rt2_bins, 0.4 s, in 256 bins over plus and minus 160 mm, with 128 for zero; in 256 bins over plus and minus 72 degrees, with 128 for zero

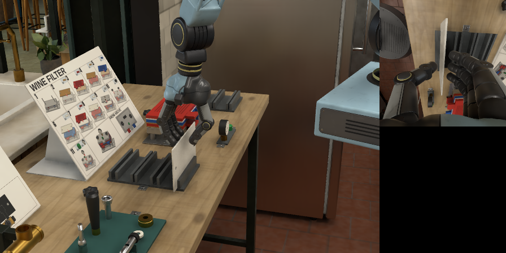R 542 202 126, 10 3 -99, 95 31 10, 24, tips 0 -25 175, 30 22 178, 0 22 178, -30 22 178. Camera -209 1205 684, 54 -74 -39, -81 -58 -2

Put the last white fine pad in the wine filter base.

0 128 128 122 128 128 128 215 128 128 128 128 128 128 128 128 128 128 128 128
